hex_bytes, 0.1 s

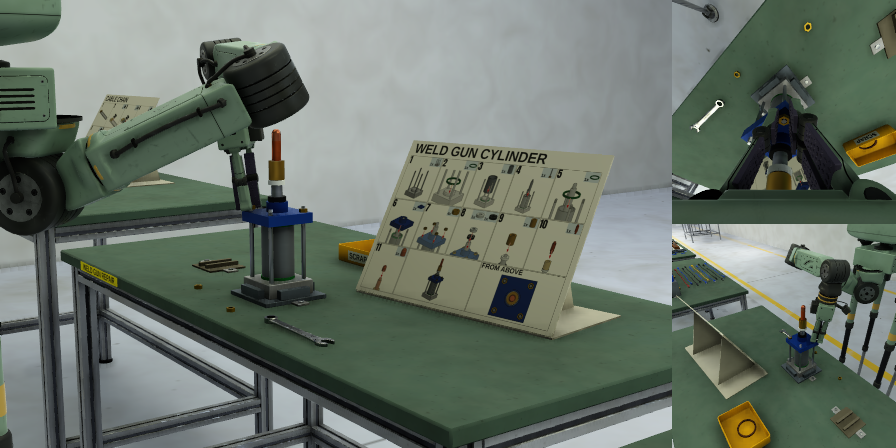R -158 237 1667, 14 99 -3, 8 2 100, 13. Base. Camera 408, 0 17 99, 100 0 0

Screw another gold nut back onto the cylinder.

801811803808808A76EC7800800800
